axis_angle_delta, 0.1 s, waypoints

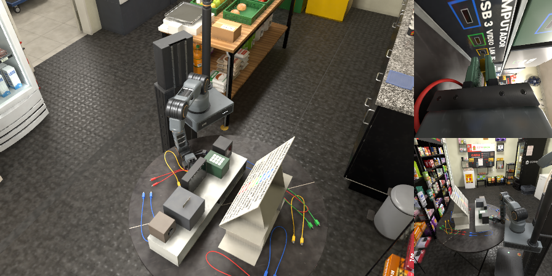R 385 -269 52, 98 -21 -7, 7 -2 100, 12. Base. Camera 1315 -996 1535, -53 45 -72, 64 77 1

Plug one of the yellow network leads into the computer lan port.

position: 0.5 0.1 0.0; rotation: -0.51 -0.86 -0.01 0.5; gripper: 0.0
